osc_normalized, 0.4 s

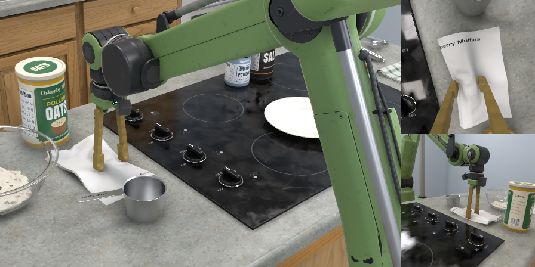R 790 -17 18, 0 0 -100, -2 100 0, 47. Camera -144 594 732, 63 -59 -50, -66 -75 5

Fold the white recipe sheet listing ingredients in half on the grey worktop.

[0.000, -0.029, 0.003, 0.000, 0.000, 0.000, 0.10]
